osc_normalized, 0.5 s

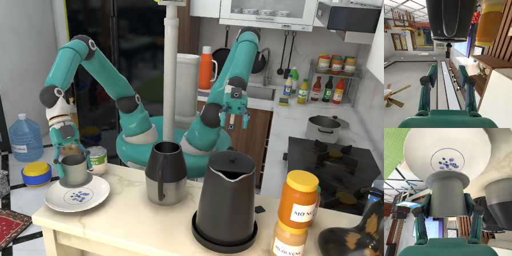R 604 -93 1021, 35 50 -79, -82 58 0, 67. L 472 337 1198, 98 15 -12, -15 99 0, 46. Camera 1282 436 1531, -88 -24 -41, -28 96 5

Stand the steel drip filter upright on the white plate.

[0.002, -0.003, -0.274, 0.000, 0.000, 0.000, -0.19, -0.001, -0.001, -0.275, 0.000, 0.000, 0.000, 0.03]
